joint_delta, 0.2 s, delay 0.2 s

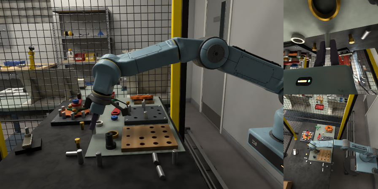R joints -4 60 1 44 -20 66 -13, 819 56 41, 34 0 -94, -1 100 0, 13. Torso joints 588. Base. Camera 685 692 318, -5 -96 -27, -100 6 -3

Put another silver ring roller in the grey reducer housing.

R511458501535500508486488
